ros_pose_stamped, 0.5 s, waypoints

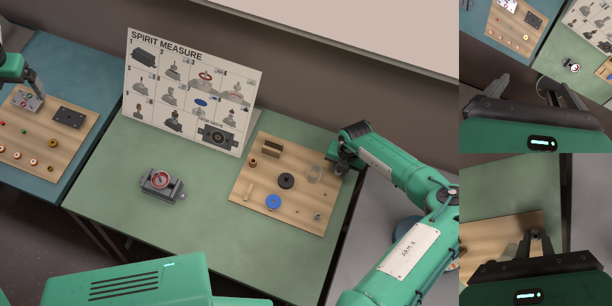R 641 -401 33, 0 1 -100, -33 -94 0, 22. L 605 419 433, 1 -1 -100, 0 -100 1, 110. Base. Camera 30 -101 1326, 45 2 -89, 6 -100 0
right_pose: {position: {x: 0.6414, y: -0.4015, z: 0.0326}, orientation: {x: -0.986, y: 0.167, z: 0.001, w: 0.003}}
right_gripper: {position: 0.0224}
left_pose: {position: {x: 0.6047, y: 0.4192, z: 0.4333}, orientation: {x: 1.000, y: 0.000, z: 0.003, w: 0.003}}
left_gripper: {position: 0.1100}
base: {forward: 0.0000, left: 0.0000, turn_left: 0.000}

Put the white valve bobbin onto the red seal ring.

right_pose: {position: {x: 0.6344, y: -0.3461, z: 0.1088}, orientation: {x: -0.986, y: 0.167, z: 0.001, w: 0.003}}
right_gripper: {position: 0.0146}
left_pose: {position: {x: 0.6042, y: 0.4189, z: 0.4337}, orientation: {x: 1.000, y: 0.000, z: 0.003, w: 0.004}}
base: {forward: 0.0002, left: 0.0001, turn_left: 0.000}
